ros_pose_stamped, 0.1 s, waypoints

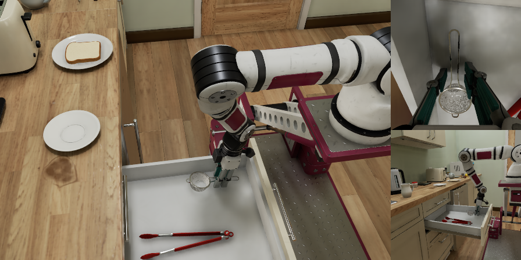R 121 -336 31, 1 -20 -98, 100 7 0, 34. Camera 809 -530 1055, -66 11 -74, 15 99 1
pose: {position: {x: 0.1214, y: -0.3355, z: 0.0309}, orientation: {x: 0.680, y: 0.727, z: -0.068, w: 0.073}}
gripper: {position: 0.0337}

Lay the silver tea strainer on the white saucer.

pose: {position: {x: 0.1209, y: -0.3361, z: 0.0290}, orientation: {x: 0.679, y: 0.727, z: -0.070, w: 0.073}}
